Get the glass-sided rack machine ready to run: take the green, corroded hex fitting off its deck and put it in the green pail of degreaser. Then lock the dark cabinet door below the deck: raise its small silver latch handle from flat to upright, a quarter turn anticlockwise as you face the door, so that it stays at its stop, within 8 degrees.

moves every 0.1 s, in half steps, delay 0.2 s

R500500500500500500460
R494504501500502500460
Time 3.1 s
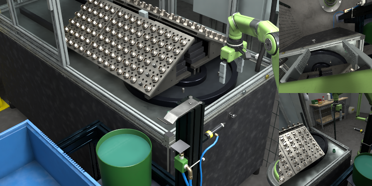C536 R584735603500600500427500432104

R486510502502504500460
R467520505502508500500
R448532506504514501462
R430542510506520503500
R419548512508522503500
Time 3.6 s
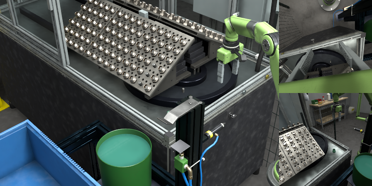C536 R579738604500600501424501435074

R411554511508524503500
R409556511508524503500
R411556511508524503500
R413556511509524505500
R413556511509524505500
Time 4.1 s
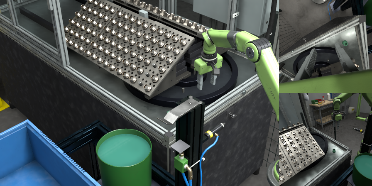C536 R559750606499600507413503450056

R415556511509524505500
R414558509511524506500
R414558509513524506500
R420556508513524506500
R434554508513524506500
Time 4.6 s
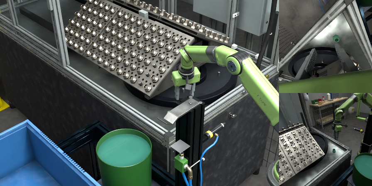C536 R534766609498599517404502473056

R456546510511518506500
R478532509508512503500
R495516507504508503500
hold
R500502500500500500500
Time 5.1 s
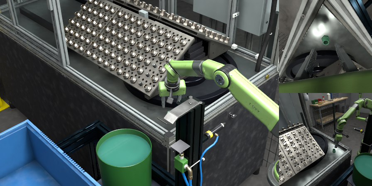C536 R522777611498597525401500489056

hold
hold
R500504502
R501514504
R500532510
R498548516
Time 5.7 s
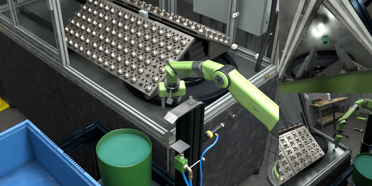C536 R522778611497597526400500490056

R497556518
R500556516
R500546514
R499532510500500500460
R499518506500500500460
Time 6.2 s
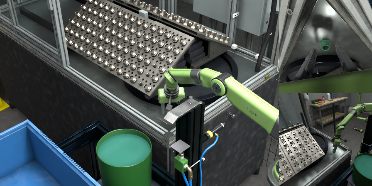C536 R522790615498597526400500490056

R500510502500500500460
R500504502
R500502500500500500466
hold
hold
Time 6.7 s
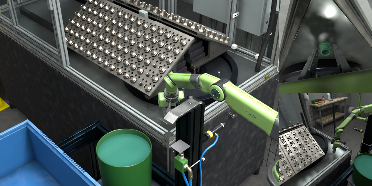C536 R522795617498597526400500490036

hold
hold
R498494500499502504500
R496486497497506506500
R491470491490512511500
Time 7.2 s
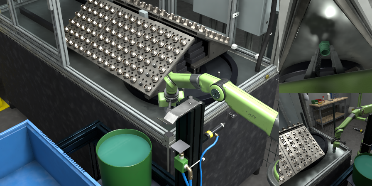C536 R522795617498597526400500490026

R485458480485516516500
R479450464481518519500
R473448453479520519500
R468452445477522519500
R467458438475522518500
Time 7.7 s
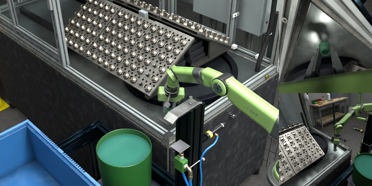C536 R519787612489598517401489502026

R465464436473520516500
R463466434471520516500
R462468432471520516500
R460472433471520516500
R456474433471518516500
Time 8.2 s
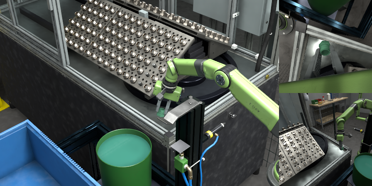C536 R510777596475597498406476525026

R454476432471518516500
R451480434471518516500
R451486434469518516500
R453492436470518514500
R453498436470518512500
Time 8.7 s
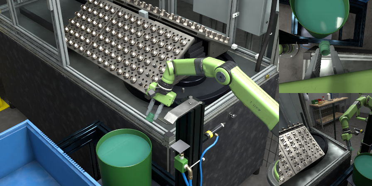C536 R498770578460589479416473548026

R458510443470518510500
R463524448470520510500
R468540455471522506500
R473552464473522504500
R480558475478520501500
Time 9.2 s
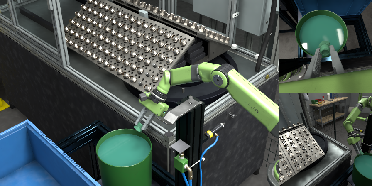C536 R486771563446576465429481567026

R484554483484518500500
R488542488490514499500
R491530493496510499500
R494514497
R498504500500502500500
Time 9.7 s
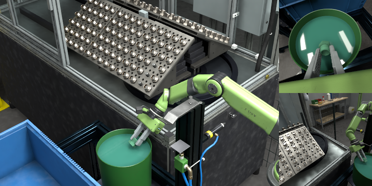C536 R481785556439569461442494581026

hold
hold
R500500500500500500518
hold
hold
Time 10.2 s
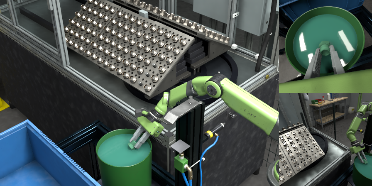C536 R480787555438569463444494582026

R500498502
hold
hold
hold
hold
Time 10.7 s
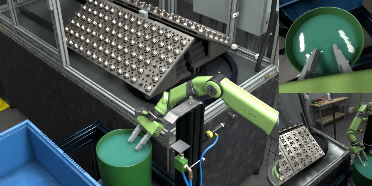C536 R480787556438569463444494582044

R502488500498500502508
R507472505495502505500
R520448513492506511500
R534434519489508517500
R554432530489512519500
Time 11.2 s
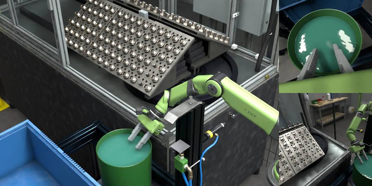C536 R481784556437568462444495583051

R573442539487514516500
R586462545490514515500
R592478548492514513500
R594492549492516511500
R596502549493516509500
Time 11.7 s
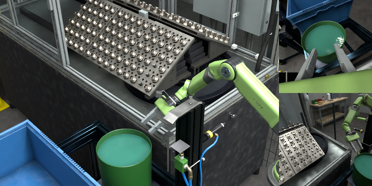C536 R494770563425555463453495588052

R598508547495516509500
R598512545497516508500
R599514543497518508500
R599518541497520508500
R600522537497520508500
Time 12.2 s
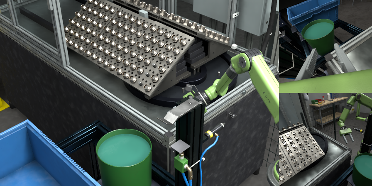C536 R522769577414545474469496595052

R598522537499522510500
R600526537500524510500
R598530537500526510500
R597534539500528510500
R595536543502530510500
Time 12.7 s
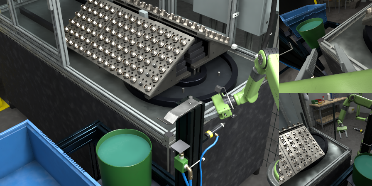C536 R548775588407537491489496599052

R592542548505532509500
R587548554505534509500
R583552555505536509500
R576554556507536509500
R574558560507538509500
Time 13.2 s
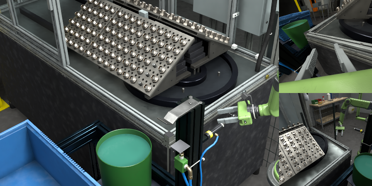C536 R571784598405528515514494599052

R572558561505538509500
R570560561503538509500
R566560559505536509500
R562558558504536513500
R556556555504534515500
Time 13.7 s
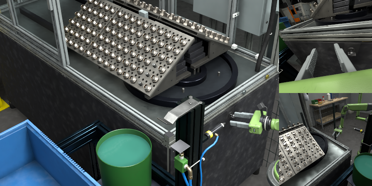C536 R592800615415518550549492587052

R541546549506528517500
R524532540506522517500
R508518529504514515500
R497508518502506510500
R495502507
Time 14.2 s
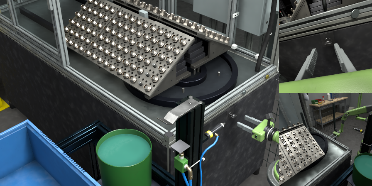C536 R605813628429504571571497571052

R497500504500500502500
hold
hold
R491500509
R479500517
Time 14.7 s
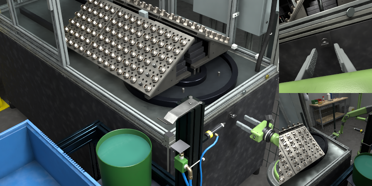C536 R605814631431500573573500569052

R467500529
R462498537
R467498533
R478500523500502500460
R488500512
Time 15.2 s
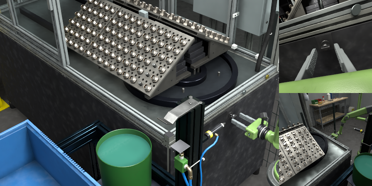C536 R599814636431500572572500569052

R495502505
R500500502
hold
R498500500
hold
